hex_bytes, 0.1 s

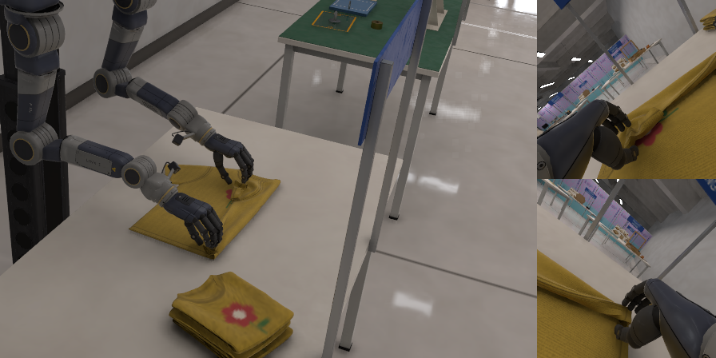R -39 1019 1437, 39 91 -16, 83 -42 -36, 34, tips 15 22 124, 21 72 125, 4 71 126, -13 72 122, -28 74 110. L 19 1016 1742, 39 91 -16, -84 42 35, 35, tips 15 -22 124, 21 -72 125, 4 -72 125, -13 -72 122, -28 -74 109. Base. Camera 1051, 5 50 86, 99 -11 0

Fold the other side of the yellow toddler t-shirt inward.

7F27FA7ED8937F07F9A008017E580080380D7F680081A7FF7FB81D8077FF8198008117CC80776F7F58059DC80181B8008077E48088007E58017FE7E48058017EF809800800800
